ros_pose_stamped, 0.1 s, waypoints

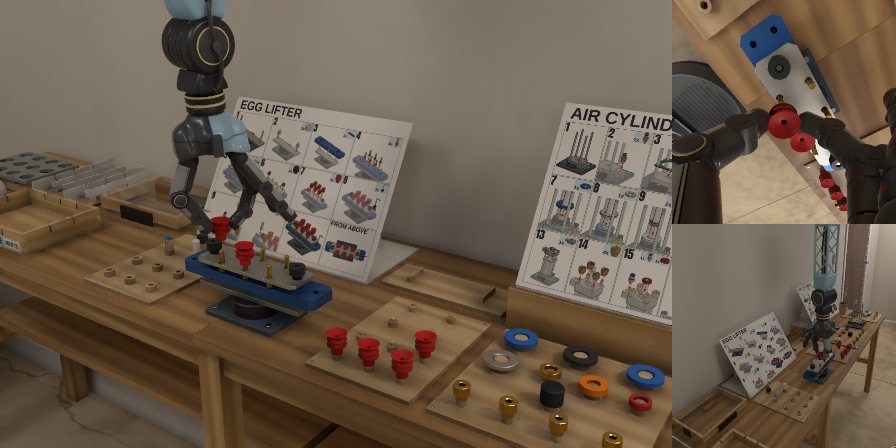R 590 50 944, 4 -3 -100, 79 -61 5, 24, tips 0 -25 175, 30 99 175, 0 22 177, -30 107 171. Base. Camera -279 -722 1381, 79 50 -36, 53 -85 -1
pose: {position: {x: 0.5896, y: 0.0499, z: 0.9439}, orientation: {x: 0.896, y: 0.442, z: 0.012, w: 0.024}}
gripper: {position: 0.0237}
thumb: {thumb_x: 0.0000, thumb_y: -0.0247, thumb_z: 0.1754}
index: {index_x: 0.0303, index_y: 0.0993, index_z: 0.1748}
middle: {middle_x: 0.0000, middle_y: 0.0223, middle_z: 0.1774}
ring: {ring_x: -0.0303, ring_y: 0.1070, ring_z: 0.1710}
base: {forward: 0.0000, left: 0.0000, turn_left: 0.000}

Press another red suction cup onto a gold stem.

pose: {position: {x: 0.5871, y: 0.0489, z: 0.9379}, orientation: {x: 0.896, y: 0.442, z: 0.012, w: 0.024}}
gripper: {position: 0.0087}
thumb: {thumb_x: 0.0000, thumb_y: 0.0003, thumb_z: 0.1644}
index: {index_x: 0.0303, index_y: 0.0977, index_z: 0.1754}
middle: {middle_x: 0.0000, middle_y: -0.0157, middle_z: 0.1584}
ring: {ring_x: -0.0303, ring_y: 0.1088, ring_z: 0.1697}
